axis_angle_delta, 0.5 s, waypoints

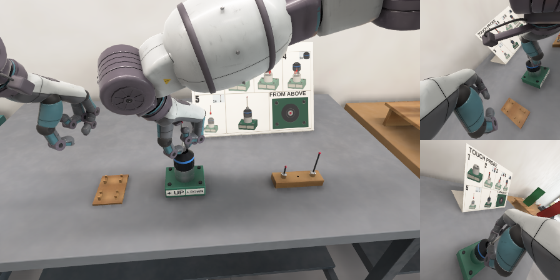R 750 52 968, 2 -3 -100, 26 -96 3, 0, tips 23 42 133, 28 70 135, 9 56 79. L 839 269 1014, 0 0 -100, -68 73 0, 13, tips 24 -35 133, 26 -82 136, 9 -55 93. Camera 298 224 1343, 72 -38 -58, -46 -89 1

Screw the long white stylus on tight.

right position: -0.1 0.6 0.0; rotation: 0.00 0.01 -1.00 64.8; gripper: 0.0; thumb: 0.3 1.7 -0.9; index: 0.2 -1.7 -1.0; middle: 0.0 0.0 0.0
left position: 0.0 0.0 0.0; thumb: 0.0 0.1 0.0; middle: -0.1 0.0 0.0
